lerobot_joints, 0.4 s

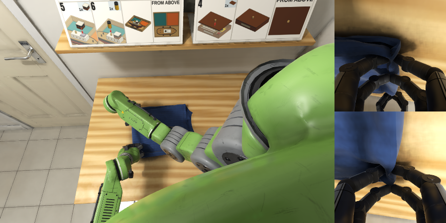R joints -23 8 18 67 128 105 105, 542 -87 826, 23 -25 -94, 44 89 -13, 4, tips 18 -12 145, 18 8 143, -18 7 143, -18 -5 143. L joints -37 -31 12 111 160 72 82, 345 -1 828, 42 -31 -85, 45 89 -11, 3, tips 18 11 143, 18 -8 142, -18 -6 142, -18 5 142. Torso joints 795. Base. Camera 86 -32 1623, 40 -24 -89, -51 -86 0
{"right_j1.pos": -23.3, "right_j2.pos": 8.4, "right_j3.pos": 18.2, "right_j4.pos": 66.8, "right_j5.pos": 128.0, "right_j6.pos": 104.8, "right_j7.pos": 105.2, "right_grip.pos": 3, "right_thumb_x.pos": 18.4, "right_thumb_y.pos": -11.9, "right_thumb_z.pos": 144.9, "right_index_x.pos": 18.4, "right_index_y.pos": 8.4, "right_index_z.pos": 143.2, "right_middle_x.pos": -18.4, "right_middle_y.pos": 6.7, "right_middle_z.pos": 143.2, "right_ring_x.pos": -18.4, "right_ring_y.pos": -5.4, "right_ring_z.pos": 142.8, "left_j1.pos": -37.2, "left_j2.pos": -30.5, "left_j3.pos": 11.5, "left_j4.pos": 111.3, "left_j5.pos": 159.9, "left_j6.pos": 71.7, "left_j7.pos": 82.4, "left_grip.pos": 2, "left_thumb_x.pos": 18.4, "left_thumb_y.pos": 10.8, "left_thumb_z.pos": 143.4, "left_index_x.pos": 18.4, "left_index_y.pos": -8.1, "left_index_z.pos": 142.3, "left_middle_x.pos": -18.4, "left_middle_y.pos": -6.0, "left_middle_z.pos": 141.8, "left_ring_x.pos": -18.4, "left_ring_y.pos": 5.0, "left_ring_z.pos": 141.8, "t1.pos": 795.5, "forward.pos": 0.0, "left.pos": 0.0, "turn_left.pos": 0.0}

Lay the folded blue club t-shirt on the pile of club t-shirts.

{"right_j1.pos": -23.1, "right_j2.pos": 8.1, "right_j3.pos": 18.1, "right_j4.pos": 66.9, "right_j5.pos": 128.1, "right_j6.pos": 104.5, "right_j7.pos": 105.2, "right_grip.pos": 0, "right_thumb_x.pos": 18.6, "right_thumb_y.pos": 3.9, "right_thumb_z.pos": 138.5, "right_index_x.pos": 18.4, "right_index_y.pos": -11.0, "right_index_z.pos": 134.9, "right_middle_x.pos": -18.4, "right_middle_y.pos": -9.7, "right_middle_z.pos": 135.5, "right_ring_x.pos": -18.4, "right_ring_y.pos": 10.7, "right_ring_z.pos": 135.2, "left_j1.pos": -37.6, "left_j2.pos": -30.4, "left_j3.pos": 11.6, "left_j4.pos": 111.2, "left_j5.pos": 159.6, "left_j6.pos": 71.7, "left_j7.pos": 82.9, "left_grip.pos": 0, "left_thumb_x.pos": 18.5, "left_thumb_y.pos": -1.8, "left_thumb_z.pos": 139.2, "left_index_x.pos": 18.4, "left_index_y.pos": 9.3, "left_index_z.pos": 135.6, "left_middle_x.pos": -18.4, "left_middle_y.pos": 10.2, "left_middle_z.pos": 135.3, "left_ring_x.pos": -18.4, "left_ring_y.pos": -10.5, "left_ring_z.pos": 135.1, "t1.pos": 795.2, "forward.pos": 0.0, "left.pos": -0.1, "turn_left.pos": 0.0}
